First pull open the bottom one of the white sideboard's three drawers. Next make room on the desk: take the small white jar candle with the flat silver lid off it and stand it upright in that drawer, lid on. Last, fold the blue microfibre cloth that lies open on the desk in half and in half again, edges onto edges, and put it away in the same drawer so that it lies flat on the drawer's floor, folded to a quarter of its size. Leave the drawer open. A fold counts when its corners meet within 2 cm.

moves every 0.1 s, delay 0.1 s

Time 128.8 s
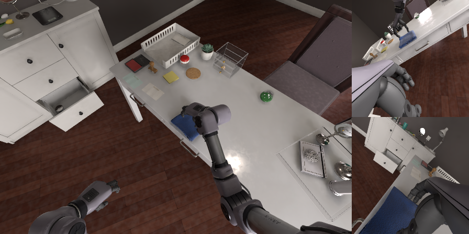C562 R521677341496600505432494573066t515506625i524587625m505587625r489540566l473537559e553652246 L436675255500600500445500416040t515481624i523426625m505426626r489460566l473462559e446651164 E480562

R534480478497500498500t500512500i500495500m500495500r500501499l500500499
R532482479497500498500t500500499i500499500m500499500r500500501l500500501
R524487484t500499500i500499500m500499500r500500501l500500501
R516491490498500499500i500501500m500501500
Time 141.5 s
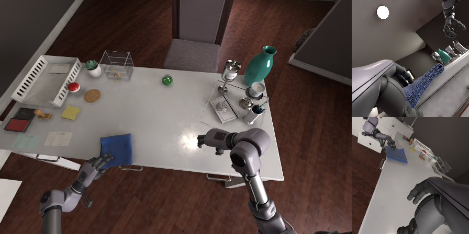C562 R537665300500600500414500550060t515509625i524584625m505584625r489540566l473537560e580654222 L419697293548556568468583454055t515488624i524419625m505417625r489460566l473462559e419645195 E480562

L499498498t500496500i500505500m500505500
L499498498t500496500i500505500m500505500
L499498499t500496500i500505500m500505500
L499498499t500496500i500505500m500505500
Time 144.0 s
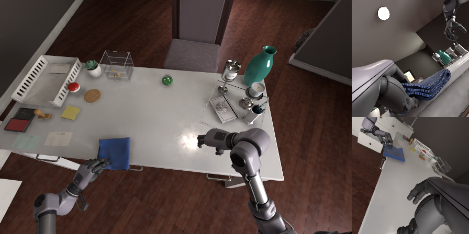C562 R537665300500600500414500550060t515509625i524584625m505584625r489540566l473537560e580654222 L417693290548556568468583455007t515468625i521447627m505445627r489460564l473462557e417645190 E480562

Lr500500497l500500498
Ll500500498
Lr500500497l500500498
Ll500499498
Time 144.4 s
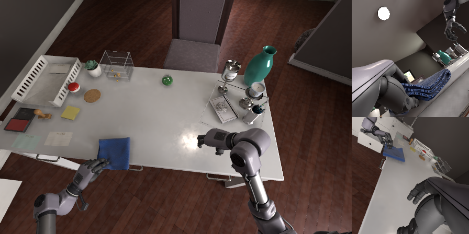C562 R537665300500600500414500550060t515509625i524584625m505584625r489540566l473537560e580654222 L417693290548556568468583455007t515468625i521447626m505445626r489460560l473462555e417645190 E480562

Lr500499497l500499498
Ll500499498
L500501500r500499498l500499498
L501497501498500501500r500499499
L502492502496500503500r500499499l500499499
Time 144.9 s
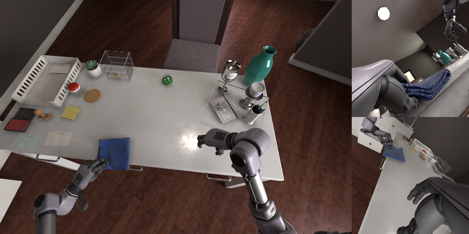C562 R537665300500600500414500550060t515509625i524584625m505584625r489540566l473537560e580654222 L417693290548556568468583455007t515468625i521447626m505445626r488459557l473461552e417645190 E480562

L504484505493500505500r500499499
L505476508491500506500
L507469509489500508500
L507468510489500508500
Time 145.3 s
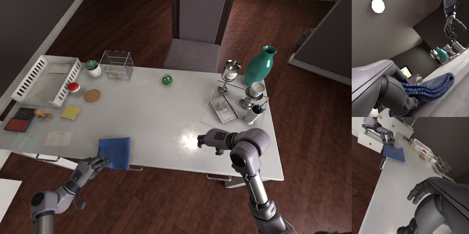C562 R537665300500600500414500550060t515509625i524584625m505584625r489540566l473537560e580653222 L418688292545564562463577448006t515468625i521447626m505446626r488457556l472460551e417645185 E480562

L508466511488500509500
L508466512487500510500
L509464512486500511500
L509463513485499511500
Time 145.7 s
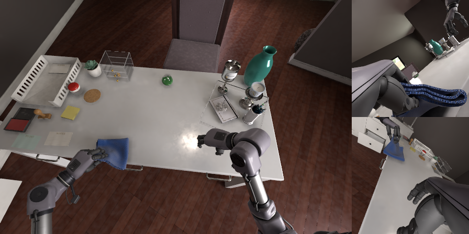C562 R537665300500600500414500550060t515509625i524584625m505584625r489540566l473537560e580653222 L421675296536579549453561436006t515469626i521448626m505447625r488457556l472460551e419645183 E480562

L507462512484499511500
L506460510484500511500
L505460507485500511500
L505459503486500510500
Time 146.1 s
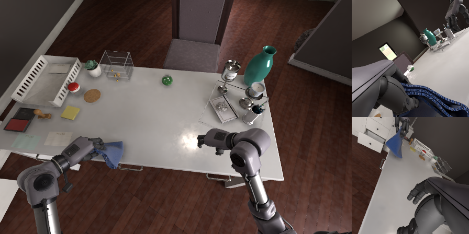C562 R537665300500600500414500550060t515509625i524584625m505584625r489540566l473537560e580654222 L423661299524591533447541426006t515469626i521449626m505447625r488457556l472460551e424648196 E480562

L508468495488499508500
L512477487490499506500
L517487478494499504500
L519493473496498502500
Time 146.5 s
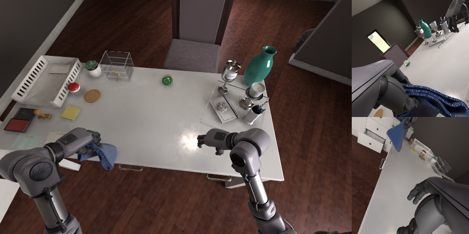C562 R537665300500600500414500550060t515509625i524584625m505584625r489540566l473537560e580654222 L426646297510598515444519419006t515470626i521449626m505448625r488457556l472460551e430648210 E480562

L519497472497498502500
L518498474497498501500
L514498480
L509499487
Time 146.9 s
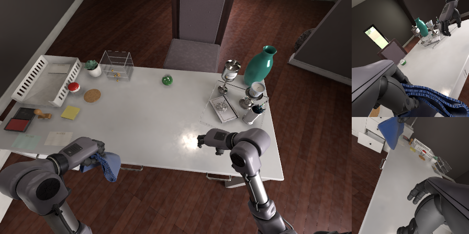C562 R537665300500600500414500550060t515509625i524584625m505584625r489540566l473537560e580653222 L434643286507599512447514416006t515470626i521449626m505448625r488457556l472460551e439651206 E480562

L504500494499500501500
L501500498
hold
hold
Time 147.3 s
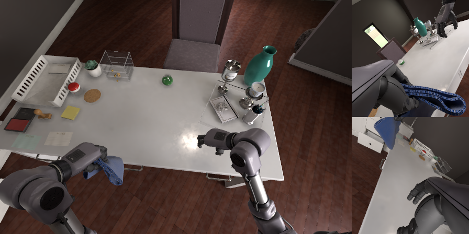C562 R537665300500600500414500550060t515509625i524584625m505584625r489540566l473537560e580653222 L436643283506599511447512416006t514470626i521449626m505448625r488457556l472460551e442652204 E480562

hold
hold
hold
hold
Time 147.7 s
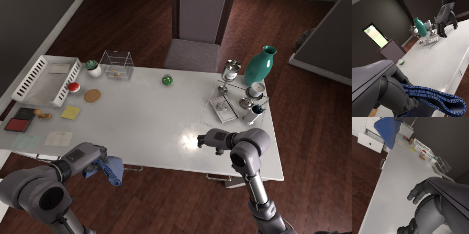C562 R537665300500600500414500550060t515509625i524584625m505584625r489540566l473537560e580653222 L436643283506599511447512416006t514470626i521449626m505448625r488457556l472460551e442652204 E480562

L500500500
hold
hold
hold
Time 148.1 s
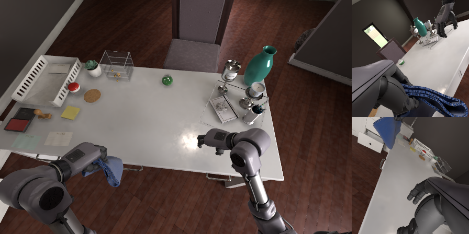C562 R537665300500600500414500550060t515509625i524584625m505584625r489540566l473537560e580653222 L436643283506599511447512416006t514470626i521449626m505448625r488457556l472460551e442652204 E480562

hold
hold
hold
hold
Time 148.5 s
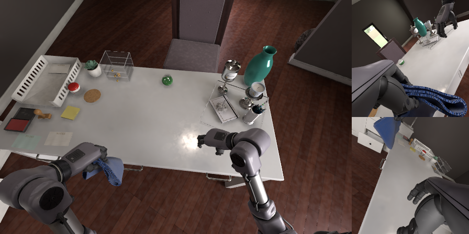C562 R537665300500600500414500550060t515509625i524584625m505584625r489540566l473537560e580653222 L436643283506599511447512416006t514470626i521449626m505448625r488457556l472460551e442652204 E480562

hold
hold
hold
hold
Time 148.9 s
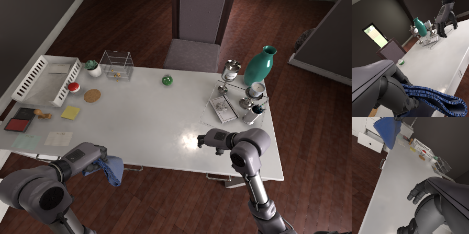C562 R537665300500600500414500550060t515509625i524584625m505584625r489540566l473537560e580653222 L436643283506599511447512416006t514470626i521449626m505448625r488457556l472460551e442652204 E480562

hold
hold
hold
B500501500
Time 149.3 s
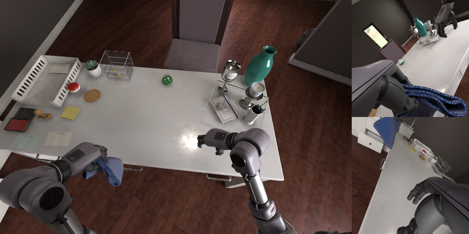C562 R537665300500600500414500550060t515509625i524584625m505584625r489540566l473537560e580653222 L436643283506599511447512416006t514470626i521449626m505448625r488457556l472460551e442652204 E480562

B501503500
B501507500
B502512499
B503517499
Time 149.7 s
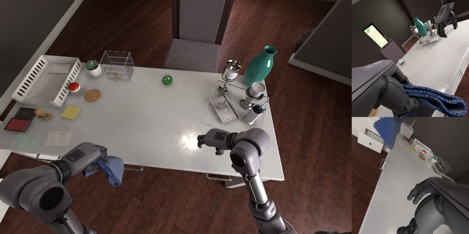C562 R537665300500600500414500550060t515509625i524584625m505584625r489540566l473537560e580654222 L436643283506599511447512416006t514470626i521449626m505448625r488457556l472460551e442652204 E480562

B504521499
B505525499
B506529498
B507533498
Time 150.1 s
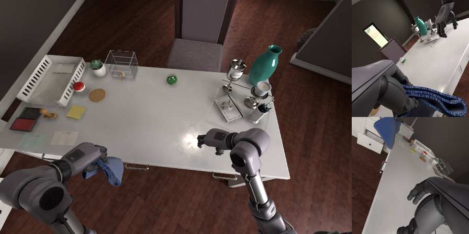C562 R537665300500600500414500550060t515509625i524584625m505584625r489540566l473537560e579653222 L436643283506599511447512416006t515470626i521449626m505448625r488457556l472460551e441652204 E480562

B507536497
B507540497
B508545497
B509549497
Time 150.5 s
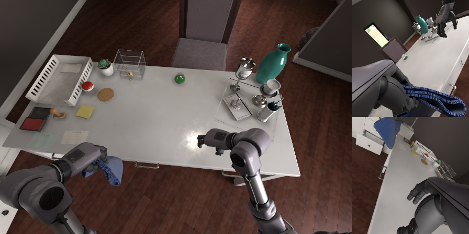C562 R537665300500600500414500550060t515509625i524584625m505584625r489540566l473537560e578654221 L436643283506599511447512416006t515470626i521449626m505448625r488457556l472460551e440652204 E480562

B510552497
B511554497
B512557497
B512560496
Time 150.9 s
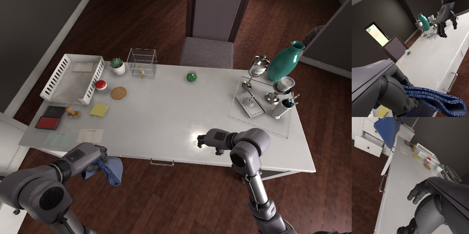C562 R537665300500600500414500550060t515509625i524584625m505584625r489540566l473537560e580653222 L436643283506599511447512416006t515470626i521449626m505448625r488457556l472460551e442652204 E480562

B512563496
B512565496
B513568496
B514570496
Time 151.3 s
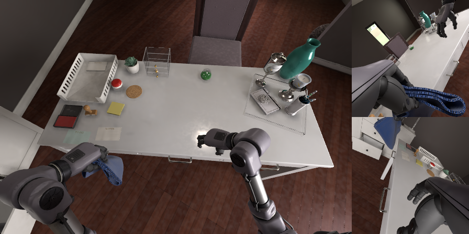C562 R537665300500600500414500550060t515509625i524584625m505584625r489540566l473537560e580653222 L436643283506599511447512416006t515470626i521449626m505448625r488457556l472460551e442652204 E480562

B514573496
B514574495
B514574495
B515577495
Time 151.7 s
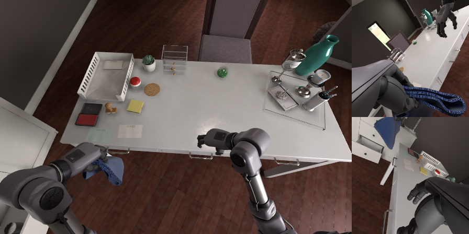C562 R537665300500600500414500550060t515509625i524584625m505584625r489540566l473537560e580654222 L436643283506599510447512416006t515470626i521449626m505448625r488457556l472460551e442652204 E480562

B515577495
B515577495
B516579495
B516580496
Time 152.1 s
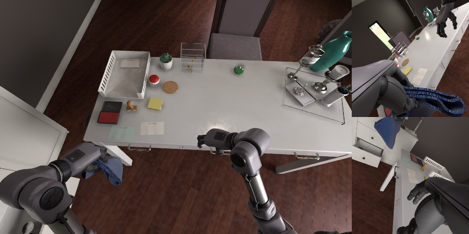C562 R537665300500600500414500550060t515509625i524584625m505584625r489540566l473537560e580654222 L436643283506599511447512416006t515470626i521449626m505448625r488457556l472460551e442652204 E480562

B515577496
B515578495
B515576495
B515576495
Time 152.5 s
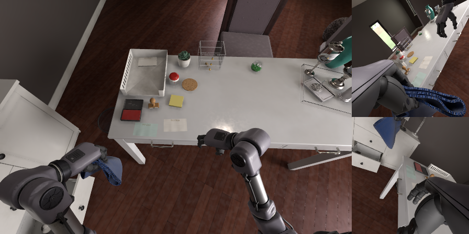C562 R537665300500600500414500550060t515509625i524584625m505584625r489540566l473537560e576654221 L436643283506599511447512416006t515470626i521449626m505448625r488457556l472460551e438652204 E480562

B515576495
B514575495
B514574496
B514571496
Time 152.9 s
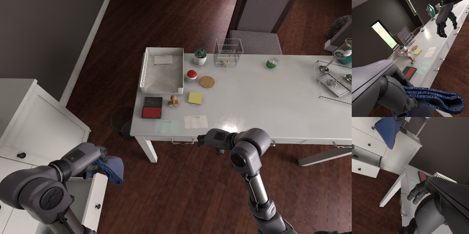C562 R537665300500600500414500550060t515509625i524584625m505584625r489540566l473537560e576654221 L436643283506599511447512416006t515470626i521449626m505448625r488457556l472460551e438652204 E480562

B513568496
B513568496
B513565496
B512561496
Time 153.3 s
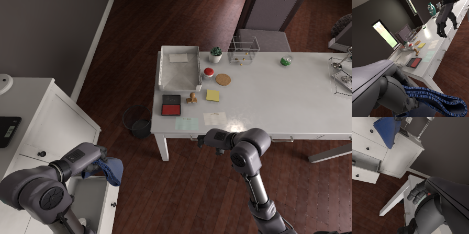C562 R537665300500600500414500550060t515509625i524584625m505584625r489540566l473537560e576654221 L436643283506599511447512416006t515470626i521449626m505448625r488457556l472460551e438652204 E480562

B511557496
B511557496
B510553497
B510550497
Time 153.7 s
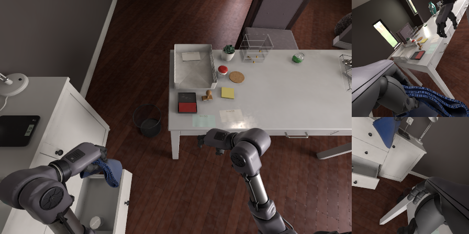C562 R537665300500600500414500550060t515509625i524584625m505584625r489540566l473537560e580653222 L436643283506599510447512416006t515470626i521449626m505448625r488457556l472460551e442652204 E480562

B509545497
B508543497
B507539498
B506534498
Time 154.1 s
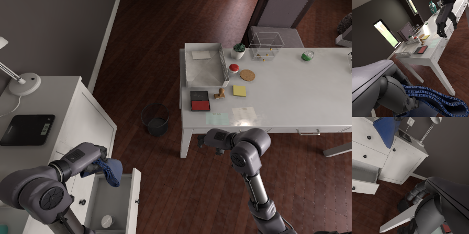C562 R537665300500600500414500550060t515509625i524584625m505584625r489540566l473537560e580654222 L436643283506599511447512416006t515470626i521449626m505448625r488457556l472460551e442652204 E480562

B506531498
B505527498
B505522499
B504518499
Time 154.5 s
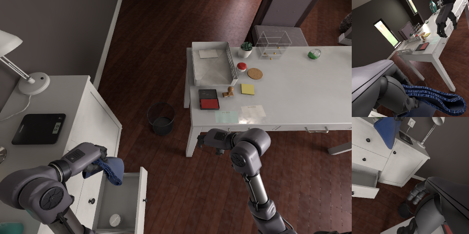C562 R537665300500600500414500550060t515509625i524584625m505584625r489540566l473537560e580654222 L436643283506599511447512416006t515470626i521449626m505448625r488457556l472460551e442652204 E480562

B503514499
B501509500
B501505500
hold
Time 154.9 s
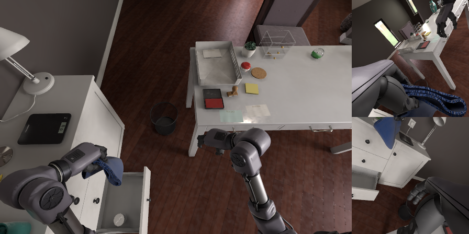C562 R537665300500600500414500550060t515509625i524584625m505584625r489540566l473537560e580654222 L436643283506599510447512416006t515470626i521449626m505448625r488457556l472460551e442652204 E480562

hold
hold
hold
hold
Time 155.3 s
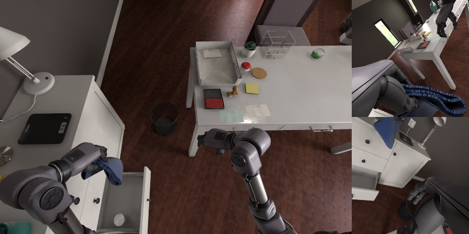C562 R537665300500600500414500550060t515509625i524584625m505584625r489540566l473537560e580654222 L436643283506599511447512416006t515470626i521449626m505448625r488457556l472460551e442652204 E480562

hold
hold
hold
R500502500 L500502500
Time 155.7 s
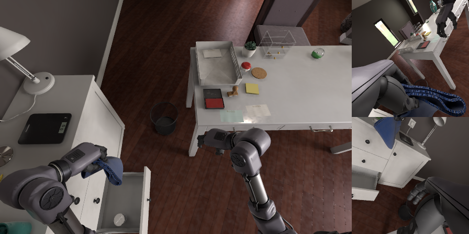C562 R537665300500600500414500550060t515509625i524584625m505584625r489540566l473537560e580654222 L436643283506599511447512416006t515470626i521449626m505448625r488457556l472460551e442652204 E480562

R500505500e500505500 L500505500e500505500
R500508500e500509500 L500508500e499509501
R500511500e500513501 L500511500e499513501
R500514500e500515501 L500514500e500515501
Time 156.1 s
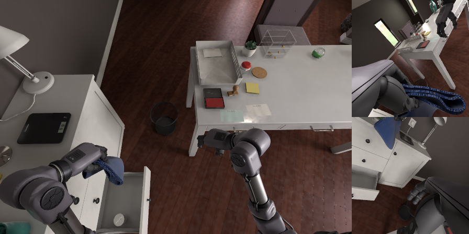C562 R537665300500600500414500550060t515509625i524584625m505584625r489540566l473537560e580653222 L436644283506599510447512416006t515470626i521449626m505448625r488457556l472460551e442652204 E480562

R500518500e500519500 L500518500e500519500
R500521500e500521500 L500521500e500521500
R500524500e500522499 L500523500e501522499
R500527500e499522497 L500526500e502523497
